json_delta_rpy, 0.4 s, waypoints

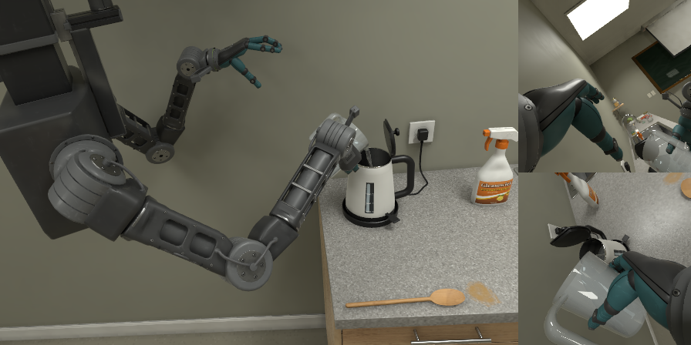R 657 -50 298, 14 94 -29, 52 -33 -79, 96, tips 14 -7 124, 21 111 122, 3 110 124, -13 107 122. L 532 107 523, 71 -41 -57, -49 29 -82, 96, tips 15 12 123, 21 -106 124, 4 -106 125, -13 -107 122. Base. Camera 151 -905 890, 25 80 -55, 92 -37 -13

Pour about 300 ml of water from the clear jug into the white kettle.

{"right": {"position": {"x": 2.6, "y": 0.0, "z": 2.7}, "rotation": {"roll": -0.2, "pitch": 2.5, "yaw": 0.0}, "grip": 0.91, "thumb": {"thumb_x": 0.2, "thumb_y": 37.9, "thumb_z": 2.0}, "index": {"index_x": 0.2, "index_y": -14.6, "index_z": 4.3}, "middle": {"middle_x": 1.0, "middle_y": -16.1, "middle_z": 1.9}, "ring": {"ring_x": 0.7, "ring_y": -15.3, "ring_z": 3.1}}, "left": {"position": {"x": 0.2, "y": -0.1, "z": 0.2}}, "base": {"forward": -0.1, "left": 0.1, "turn_left": 0.0}}
